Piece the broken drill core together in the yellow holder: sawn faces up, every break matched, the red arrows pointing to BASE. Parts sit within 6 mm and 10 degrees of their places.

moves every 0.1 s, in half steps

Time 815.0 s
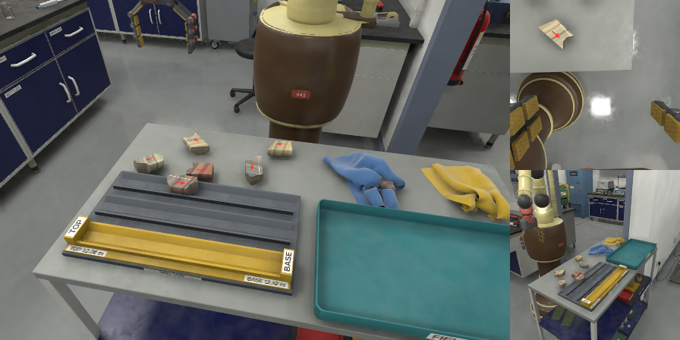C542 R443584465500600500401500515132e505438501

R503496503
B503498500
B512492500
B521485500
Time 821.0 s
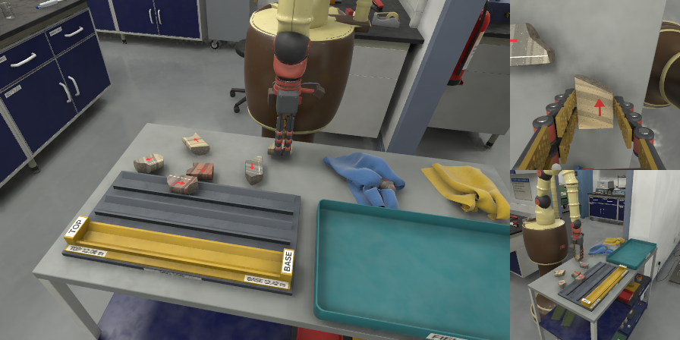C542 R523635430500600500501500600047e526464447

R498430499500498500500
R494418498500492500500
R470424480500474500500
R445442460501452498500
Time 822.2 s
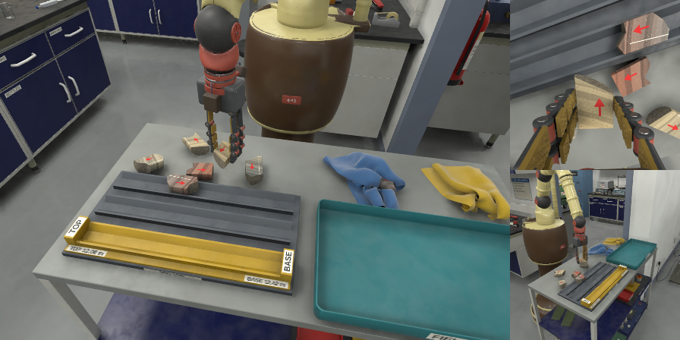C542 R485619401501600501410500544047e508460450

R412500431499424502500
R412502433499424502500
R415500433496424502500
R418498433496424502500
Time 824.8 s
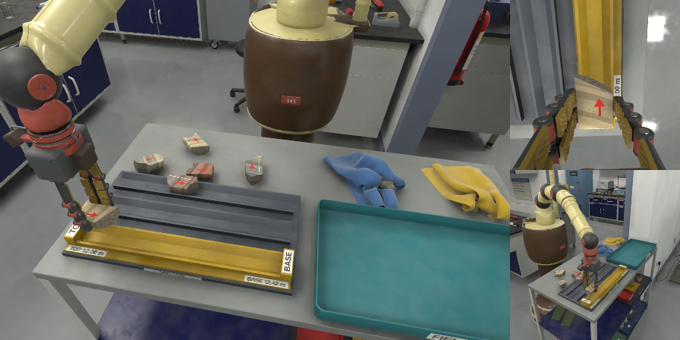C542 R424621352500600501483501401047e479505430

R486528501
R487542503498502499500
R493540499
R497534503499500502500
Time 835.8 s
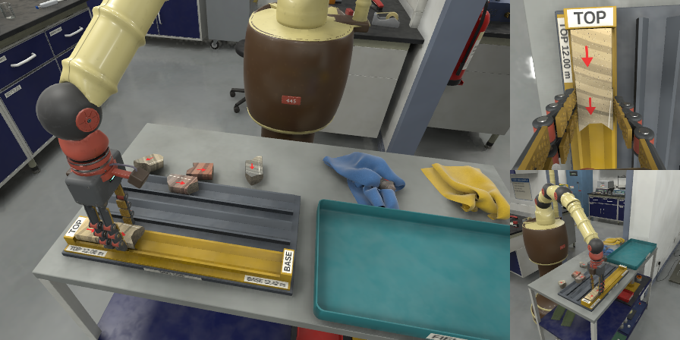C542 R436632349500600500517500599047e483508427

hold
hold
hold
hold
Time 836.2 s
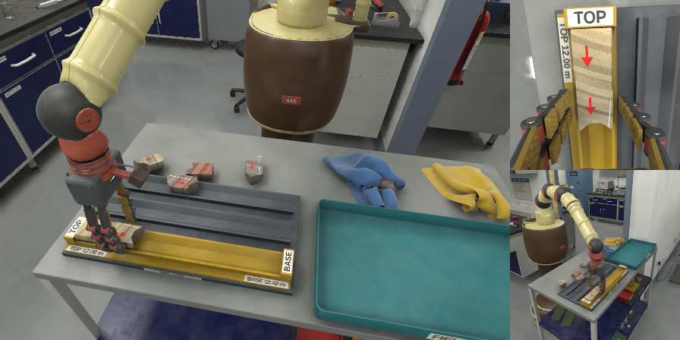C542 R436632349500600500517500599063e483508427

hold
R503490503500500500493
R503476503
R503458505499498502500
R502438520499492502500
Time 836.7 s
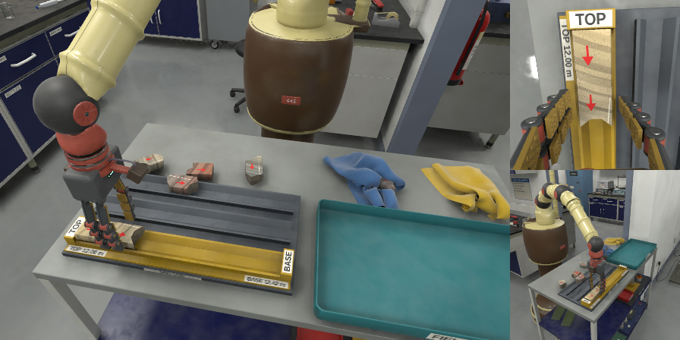C542 R436628349500600500517500599061e484505427

R501430540500482500500
R498444568500468500500
R500474595501456498500
R500494611501450498500
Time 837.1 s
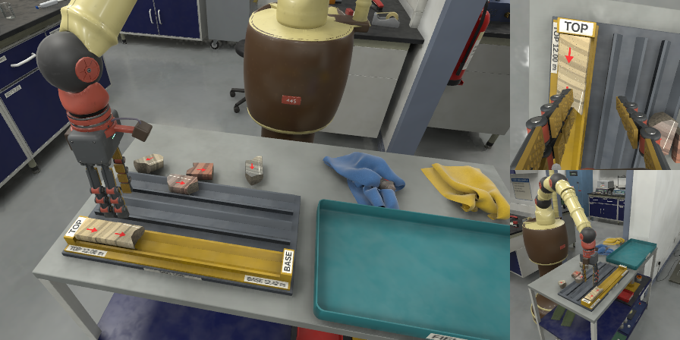C542 R436618362500600499495501600056e484489435

R498502612503448500500
R498504612502446501500
R500502611502446501500
R501500612503448500500
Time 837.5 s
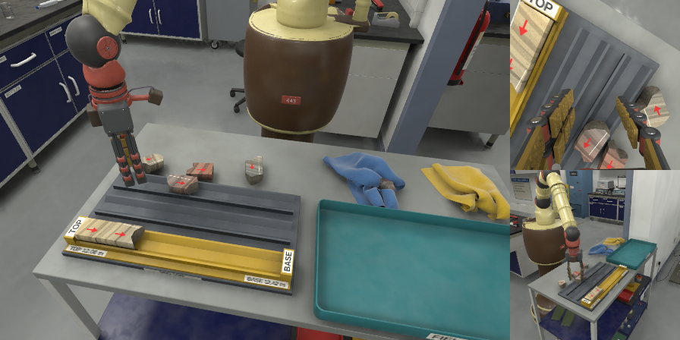C542 R435620386500600499458501591056e483478446

R501502609503450500500
R501506599501454498500
R500506588500460500500
R501502565502470501500
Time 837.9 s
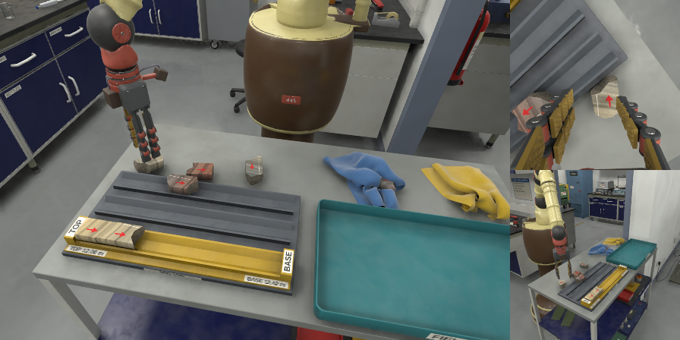C542 R435621406500600499430501572056e481471456

R504500542503480500500
R503498518503490500500
hold
R502496501
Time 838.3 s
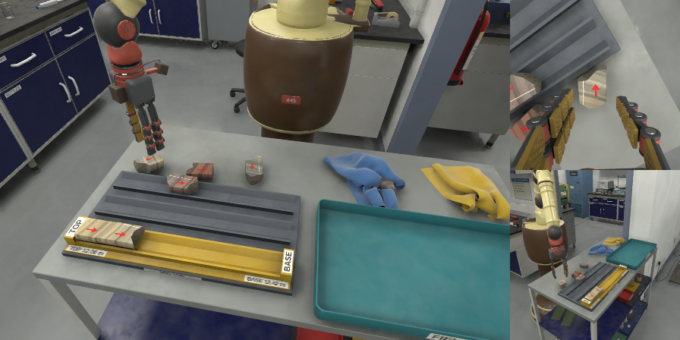C542 R435622412500600500424500565056e481470458

hold
R503498503497500503507
R506508502489500507500
R510522500483500512500
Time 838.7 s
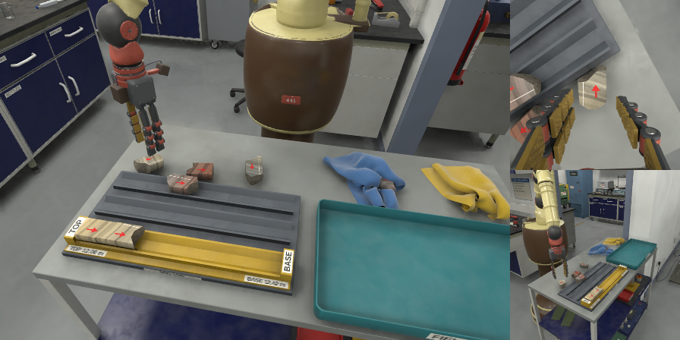C542 R435623412498600497424500565056e481469459

R508536499477500515500
R505546497479500516500
R503544497487500510500
R499534494493500505460
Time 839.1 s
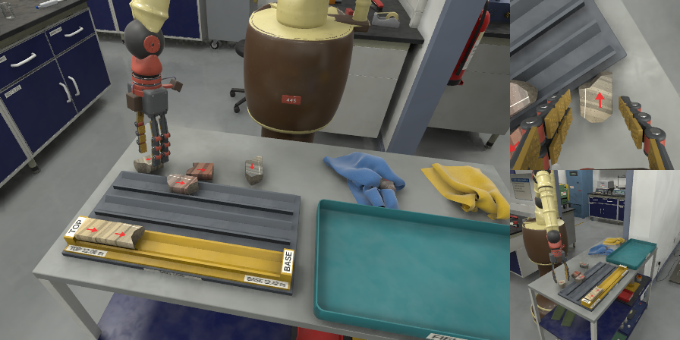C542 R436631411489598485424501565063e481473459

R500520497497500503460
R502508501499500502460
hold
hold
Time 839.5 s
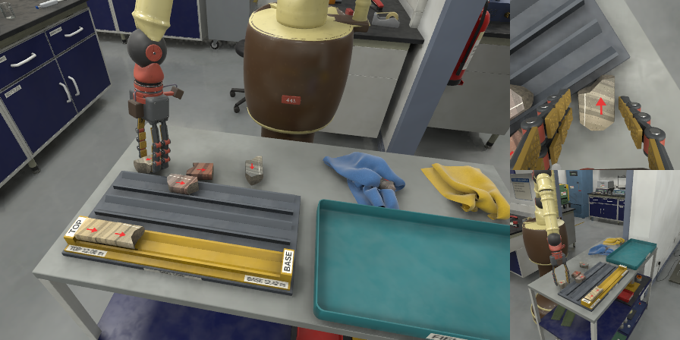C542 R436635410488598483424502565060e480475458

R503496503500500500460
R502498501500500500460
R502498501500500500460
R502498501500500500490
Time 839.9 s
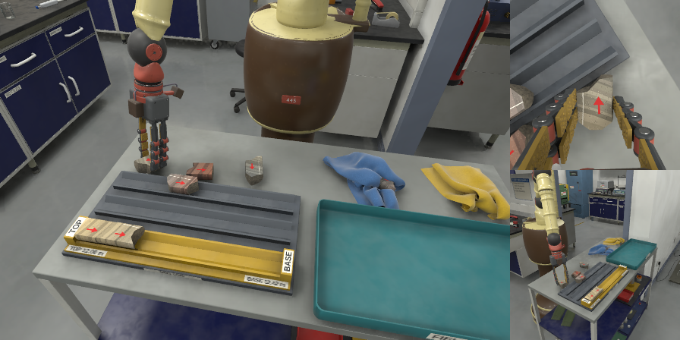C542 R436635411488598484424502565047e480475458

R502498501500500500490
R502498501500500500490
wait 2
R503480500
R506458499
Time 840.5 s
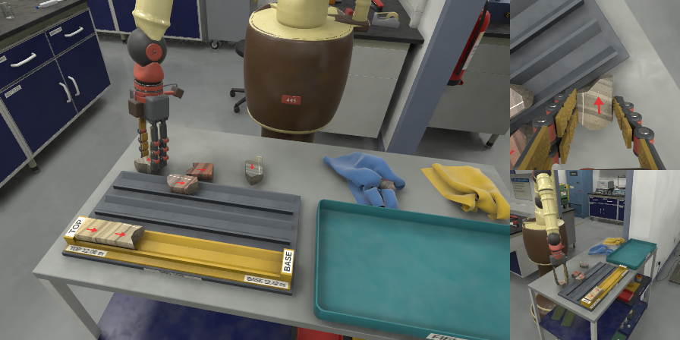C542 R436634411488598484424502565047e480475458

R504430495500496500500
R505420491501488498500
R509430466503466497500
R515454440505442497500
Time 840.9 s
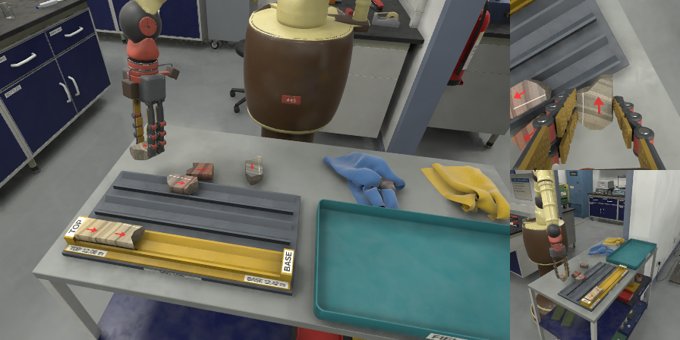C542 R437622409489598483420502560047e485466462

R521478421507426498500
R524494414507418498500
R528500415506416499500
R528498415506416502500
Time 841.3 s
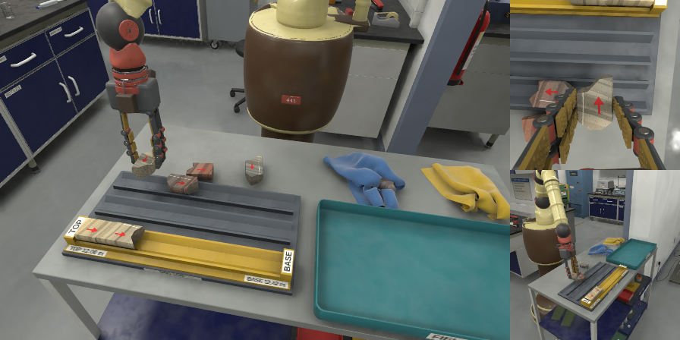C542 R441619390501599487400502502047e486471453

R528496415506418502500
R525496412505418504500
R523498412505418504500
R523500415503418505500
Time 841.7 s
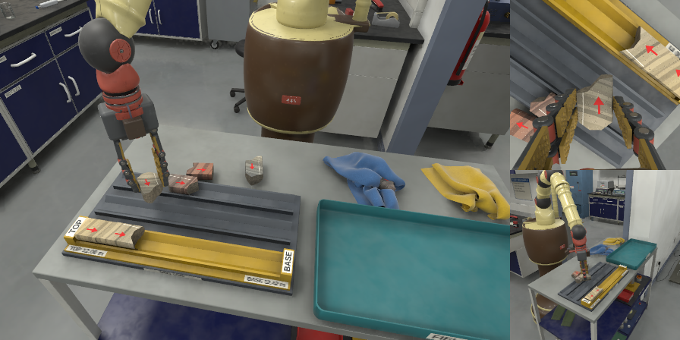C542 R446619371505600495417501444047e488481441

R522500417502418507500
R520498418502420507500
R520498426502428507500
R517498439501440506500
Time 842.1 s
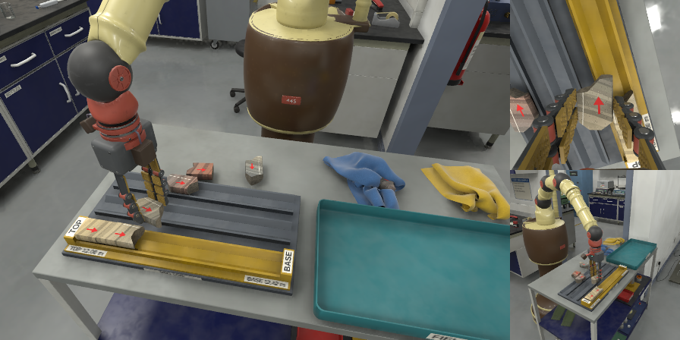C542 R450620354503600500461501408047e491491431

R513498456499458504500
R510494472497472503500
R506494489497486503500
hold
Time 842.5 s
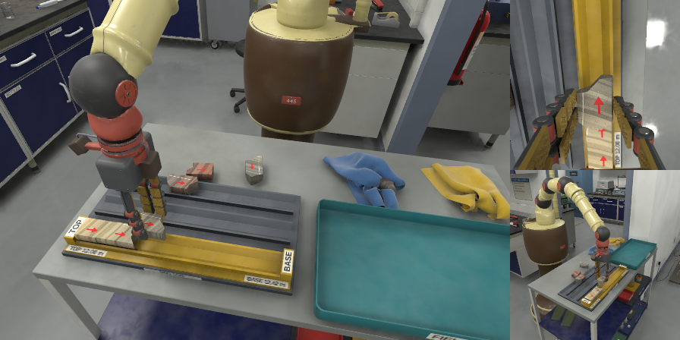C542 R452620347500600500483500401047e493495427

hold
hold
R500504500508500496500
R498514496514500493500
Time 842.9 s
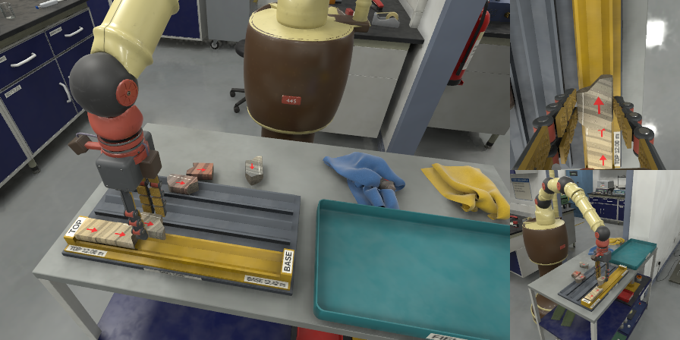C542 R452620347501600502483502401047e493497427

R495528496514502493500
R497536497509502495500
R497536500
R500532503
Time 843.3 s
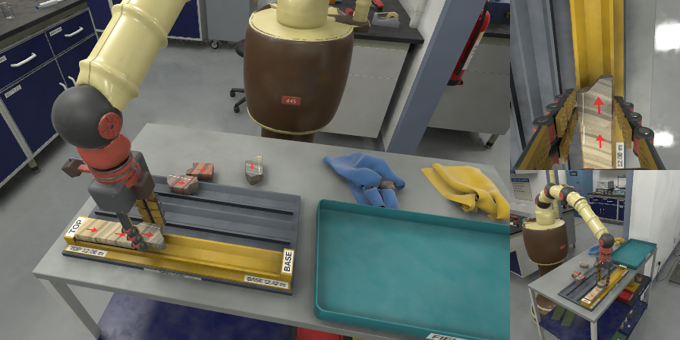C542 R450628346505599510482511402047e491510422

R499520504
R496510505
hold
hold
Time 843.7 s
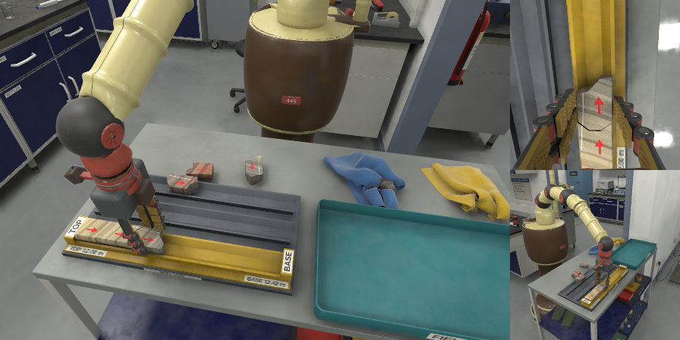C542 R450632346505599509482510402047e490512422

hold
R499498504
R496498505
hold
hold
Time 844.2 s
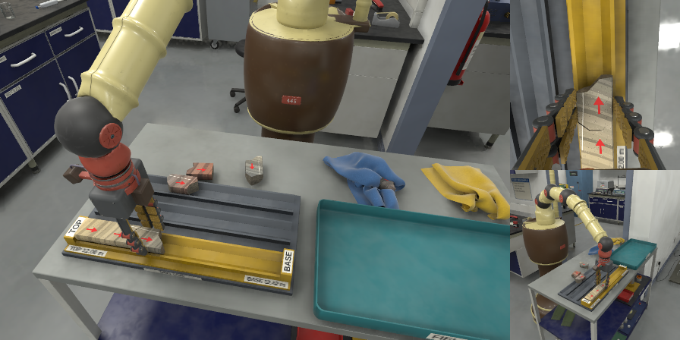C542 R449632346505599509482510402047e490513422

hold
R503494503
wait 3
R502496504500500500516
hold
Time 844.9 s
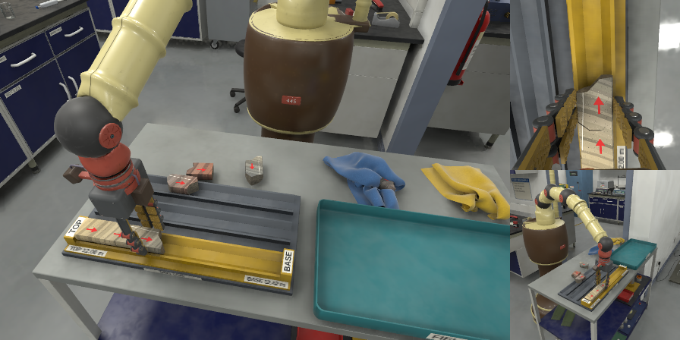C542 R449632346505599509482510402047e490512422

hold
hold
hold
hold
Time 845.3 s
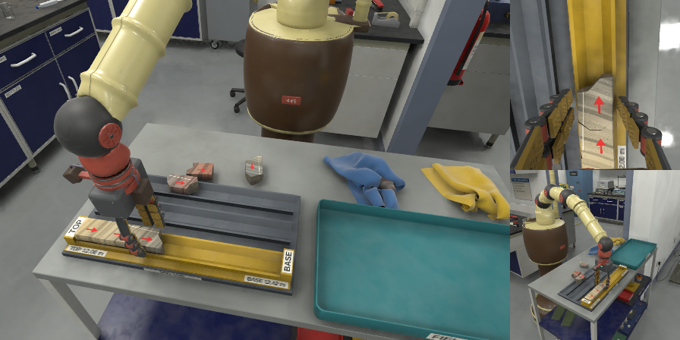C542 R449632346505599509482510402062e489513422

hold
hold
R502490501
R500472503
R504452508500502500500
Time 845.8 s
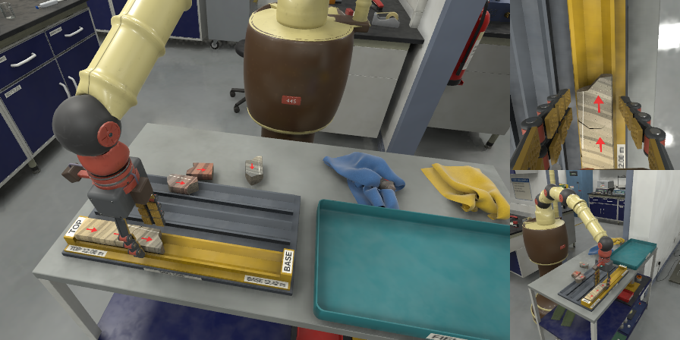C542 R449630346505599509482510402063e490511423

R516436518500508500500
R532436534499520502500
R552452553499534502500
R567476570499544502500
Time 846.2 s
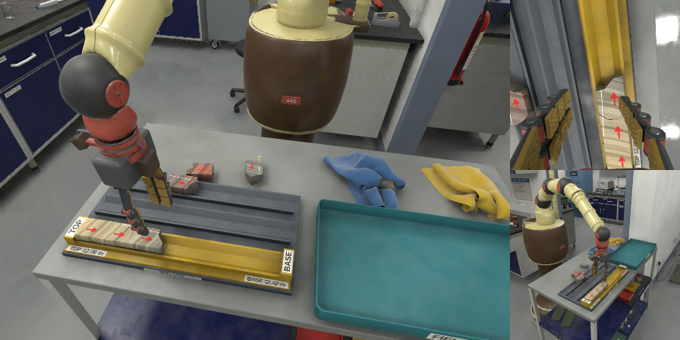C542 R455619353505600507469509405063e493494428

R573492575499548502500
R574500576499550502500
R576502578499550502500
R575504579499550502500
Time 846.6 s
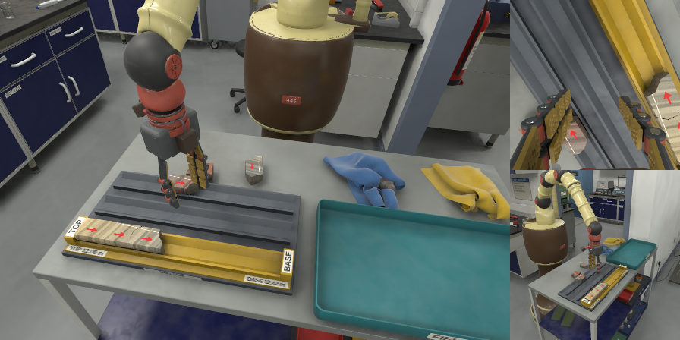C542 R470619368505600503437506423063e500478436

R572502580500550503500
R572504580500550503500
R572504580500550503500
R571506581500550503500
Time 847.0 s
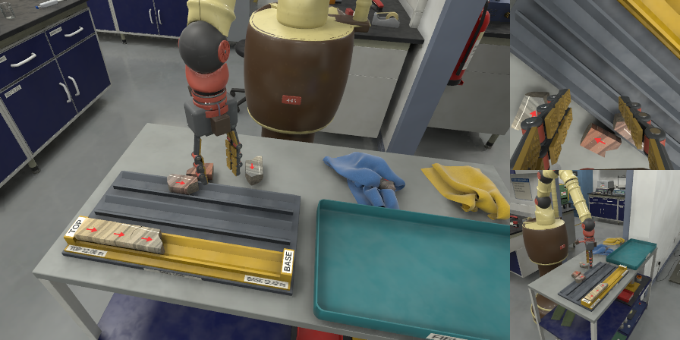C542 R485620385503600500413503451063e508468444

R571506581500550503500
R569504580502548501500
R563502572502544501500
R551500560502538501500
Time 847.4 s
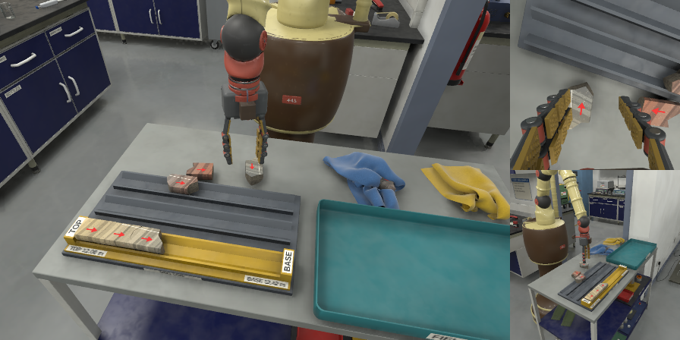C542 R499622401501600499401500483063e516461450

R536498545502526501500
R521496528502516501500
R510496513
R503498505501502498500
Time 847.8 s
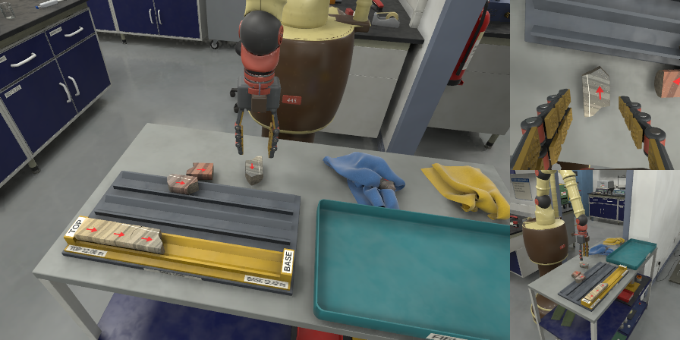C542 R505622407499600500400499497063e519459453

hold
hold
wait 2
R499496502
hold
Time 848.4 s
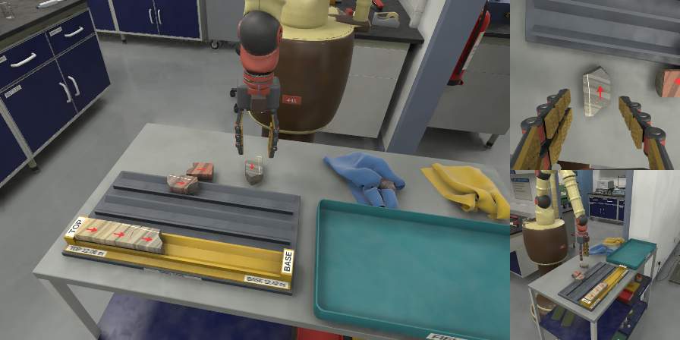C542 R505622407500600500400500497063e519459453

hold
hold
R497514503
R497532503
R497548503
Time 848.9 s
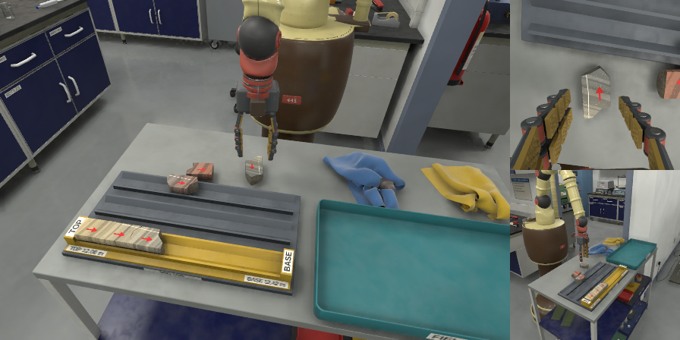C542 R504625407500600500400500497063e518462450

R498552499
R499548502
R500536503500500500460
R499520504500500500460
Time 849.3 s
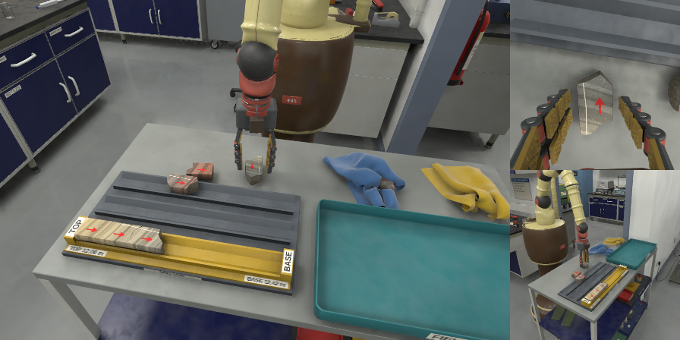C542 R504636407500600501400500497063e516470445

R500508503497500500460
hold
R500498503500500500460
R500496500500500500460
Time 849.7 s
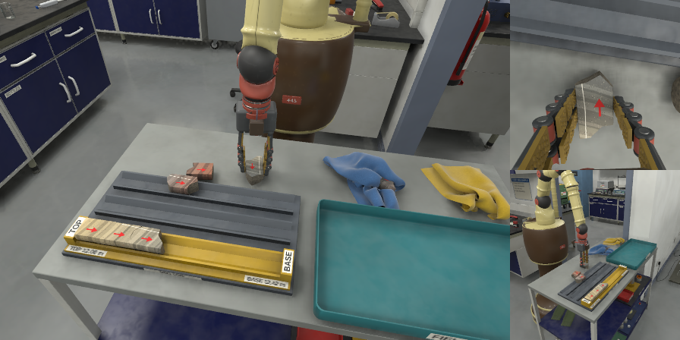C542 R504637407500600500400500497047e516471444

R500498500500500500490
R500498500500500500490
R500498503500500500490
hold
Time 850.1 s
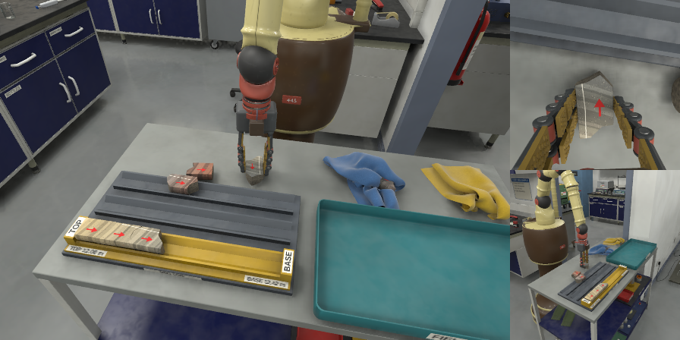C542 R504637407500600500400500497047e516471444

hold
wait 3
R500476503
R499452502
R497424495500498500500
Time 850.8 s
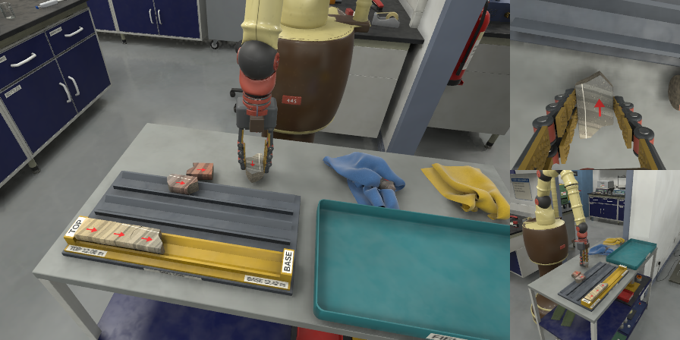C542 R504633407500600500400500497047e517467447

R493412489500492500500
R478424464500476500500
R460446431500458500500
R448476409501446498500
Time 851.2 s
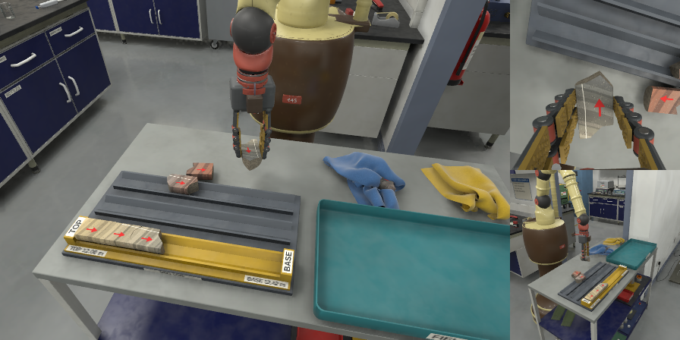C542 R500619400500600500402500481047e517460451

R442494401500440500500
R442502403499438502500
R444498405496438502500
R445498406497438500500
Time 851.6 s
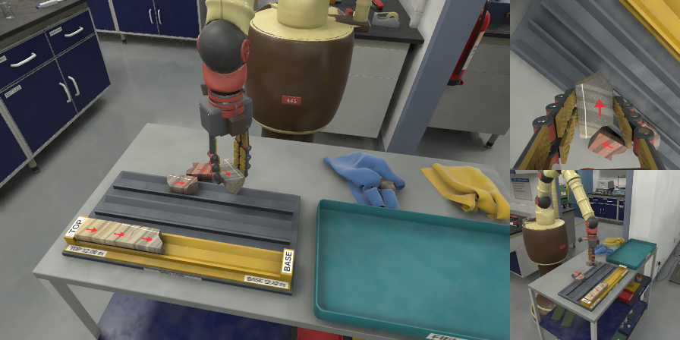C542 R488619379500600501420501440047e511469441

R442498403497438500500
R442502401497438500500
R440502402496440502500
R446502412497444503500
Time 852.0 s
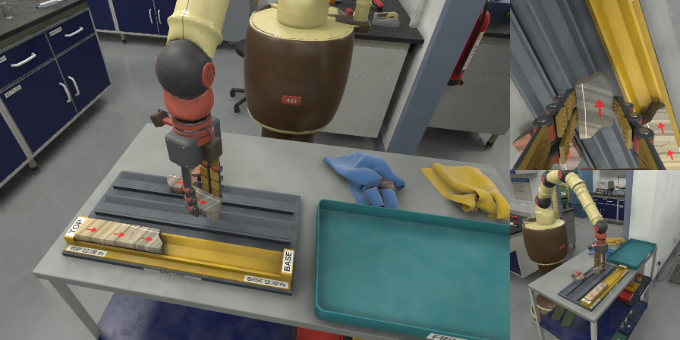C542 R475620358501600501454501411047e505482431

R454500424496450502500
R468496445497462500500
R479494465497476500500
R490492484499488502500
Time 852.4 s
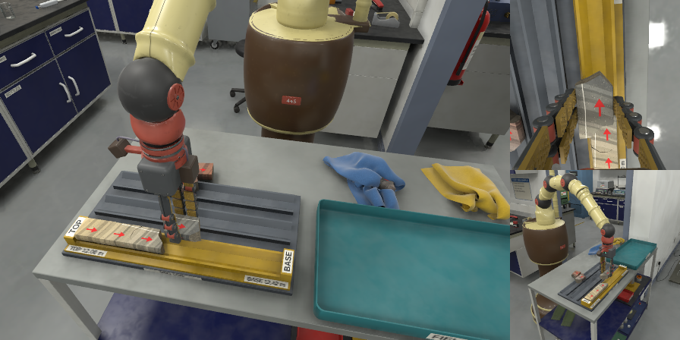C542 R467621345501600501481501402047e501492426

R500494497499496502500
hold
hold
hold
